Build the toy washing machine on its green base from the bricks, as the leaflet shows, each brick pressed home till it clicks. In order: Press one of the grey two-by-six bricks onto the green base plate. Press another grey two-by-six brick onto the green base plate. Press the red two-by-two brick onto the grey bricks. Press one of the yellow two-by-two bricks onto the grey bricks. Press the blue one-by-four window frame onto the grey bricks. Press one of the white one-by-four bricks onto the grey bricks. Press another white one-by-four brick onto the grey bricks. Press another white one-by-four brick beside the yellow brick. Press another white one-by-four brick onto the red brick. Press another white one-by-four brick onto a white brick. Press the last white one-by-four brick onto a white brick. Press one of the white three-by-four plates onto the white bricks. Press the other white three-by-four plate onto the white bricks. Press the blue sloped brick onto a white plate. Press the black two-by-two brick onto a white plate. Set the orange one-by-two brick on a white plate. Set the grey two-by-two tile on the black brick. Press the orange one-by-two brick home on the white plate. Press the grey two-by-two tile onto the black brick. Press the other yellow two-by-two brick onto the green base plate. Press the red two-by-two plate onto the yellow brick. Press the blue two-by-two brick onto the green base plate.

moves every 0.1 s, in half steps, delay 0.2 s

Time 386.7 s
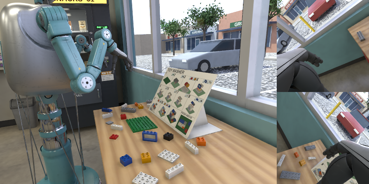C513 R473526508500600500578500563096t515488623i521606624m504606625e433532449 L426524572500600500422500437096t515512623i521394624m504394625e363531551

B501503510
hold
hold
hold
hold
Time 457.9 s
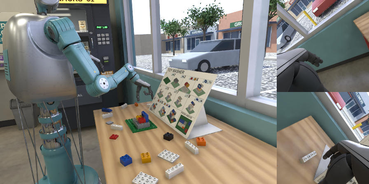C513 R509577524503599484598500517055t515499624i515594625m506544574e448538464 L420534577500600500426500433096t515512623i521394624m504394625e358542552

R532520514498526498500e528470547
R519512508
R506506501500504500500
hold
hold
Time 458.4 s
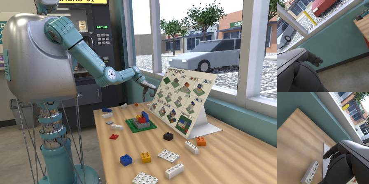C513 R518582532500598481599498490055t515499624i515594625m506544574e455530480 L420534577500600500426500433096t515512623i521394624m504394625e358542552

hold
hold
R500506500
R500514500
R500522500
R500526500500498500500
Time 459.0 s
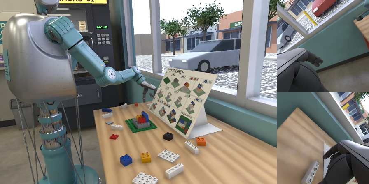C513 R518584532500598481599498489055t515499624i515594625m506544574e455531480 L420534577500600500426500433096t515512623i521394624m504394625e358542552

R500526500
R500524500
R500514500
R500506500
hold
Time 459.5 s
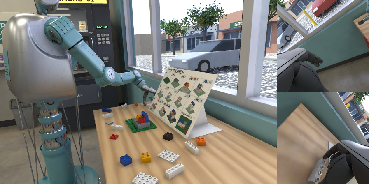C513 R518590532500598481600498490055t515499624i515594625m506544574e454531481 L420534577500600500426500433096t515512623i521394624m504394625e358542552

hold
Rt500504500i500498500
Rt500509500i500492500
Rt500513500i500488500
Rt500511500i500489500
Rt500505500i500497500m500500499
Rt501509500i501492500m500500497
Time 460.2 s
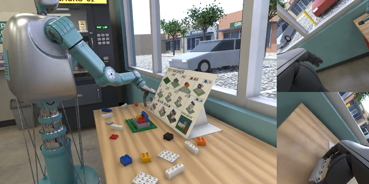C513 R518590532500598481600498490044t515506624i515587625m506544574e454531482 L420534577500600500426500433096t515512623i521394624m504394625e358542552

Rt501515499i501486499
Rt501516499i501485499m500500497
R500496500t500517498i501484498m500500497
R496476498498498500500i501483498m500500497
R489456495496494500500m500500497
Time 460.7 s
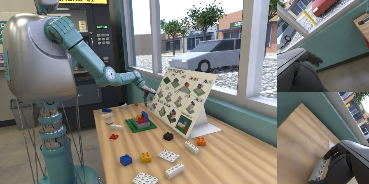C513 R518590532500598481600498490038t515511624i515584625m506544572e454531482 L420534577500600500426500433096t515512623i521394624m504394625e358542552

R470448483494482503500m500500497
R450454467493466505500
R436474449492454503500i502484499m500500497
R432492437494448501500e482522375
R433500427498446502500m500500497e484508359
